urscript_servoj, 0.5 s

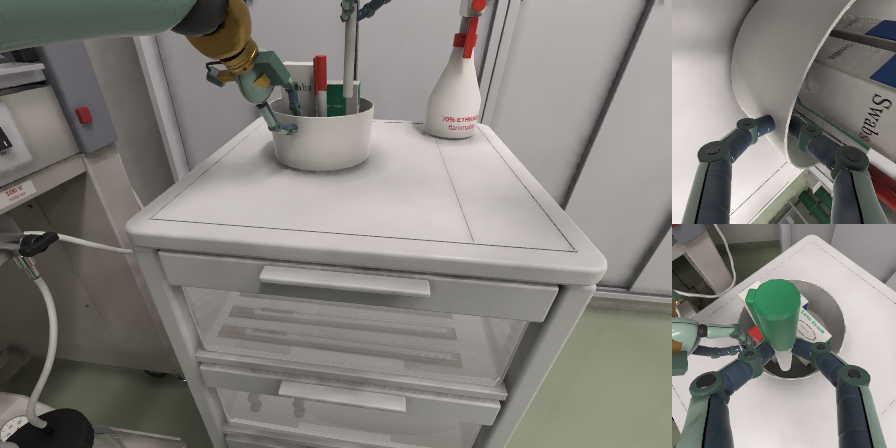R joints -28 84 43 123 -113 51 -61, 442 -330 839, 75 9 -66, 11 -99 -1, 7, tips 0 -10 96, 0 8 97. L joints 79 -19 -72 46 -111 51 -8, 475 -266 728, 18 -64 -75, 34 -67 66, 4, tips 0 6 96, 0 -8 97. Torso joints 189. Camera 112 -56 838, 67 -51 -54, -60 -80 0
servoj([-0.4892, 1.4643, 0.7566, 2.1431, -1.9757, 0.8877, -1.0628]) # right
rq_move(233) # right
set_thumb([0.000, -0.010, 0.096]) # right
set_index([0.000, 0.008, 0.097]) # right
servoj([1.3752, -0.3340, -1.2628, 0.8027, -1.9408, 0.8967, -0.1483]) # left
rq_move(244) # left
set_thumb([0.000, 0.006, 0.096]) # left
set_index([0.000, -0.008, 0.097]) # left
set_torso([0.189])

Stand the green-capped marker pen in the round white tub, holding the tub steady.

servoj([-0.5024, 1.4944, 0.7244, 2.1161, -1.9870, 0.8328, -1.0714]) # right
rq_move(255) # right
set_thumb([0.000, -0.003, 0.093]) # right
set_index([0.000, -0.002, 0.092]) # right
servoj([1.3744, -0.3337, -1.2629, 0.8031, -1.9411, 0.8953, -0.1487]) # left
rq_move(255) # left
set_thumb([0.000, 0.003, 0.095]) # left
set_index([0.000, -0.005, 0.095]) # left
